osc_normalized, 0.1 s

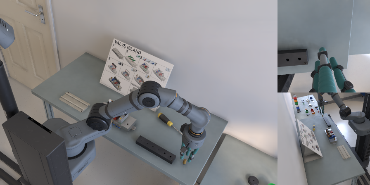R 379 -456 928, 0 0 -100, 64 -76 0, 28. Base. Camera -434 -607 2087, 63 35 -69, 55 -83 7

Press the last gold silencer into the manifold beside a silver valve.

[0.000, 0.000, 0.000, 0.000, 0.000, 0.000, 0.56, 0.000, 0.000, 0.000]
